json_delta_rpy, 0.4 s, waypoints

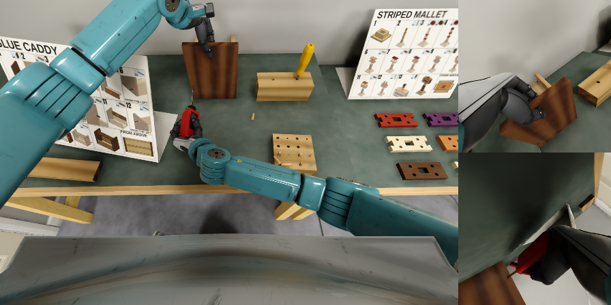R 498 122 859, 99 1 -13, -6 90 -43, 32, tips -2 26 121, 21 70 125, 6 76 126. L 665 57 989, -4 -26 -97, -99 10 1, 11, tips 16 -30 125, 21 -56 124, 4 -55 123. Base. Head 0 62. Camera 123 0 1364, 47 0 -88, 0 -100 0

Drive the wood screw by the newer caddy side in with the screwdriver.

{"right": {"position": {"x": 17.3, "y": -3.0, "z": 3.2}, "rotation": {"roll": 0.4, "pitch": -0.8, "yaw": -0.4}, "grip": 0.18, "thumb": {"thumb_x": 19.8, "thumb_y": 41.9, "thumb_z": -17.6}, "index": {"index_x": -1.4, "index_y": -28.2, "index_z": -10.5}, "middle": {"middle_x": -1.3, "middle_y": -20.8, "middle_z": -7.7}}, "left": {"position": {"x": 2.0, "y": 0.0, "z": -1.0}, "rotation": {"roll": 0.0, "pitch": -0.1, "yaw": -0.5}, "grip": 0.00, "thumb": {"thumb_x": -2.5, "thumb_y": -47.9, "thumb_z": -27.0}, "index": {"index_x": -2.5, "index_y": 28.7, "index_z": -16.9}, "middle": {"middle_x": 0.6, "middle_y": 9.9, "middle_z": -5.1}}, "base": {"forward": 0.1, "left": 0.0, "turn_left": 0.0}}
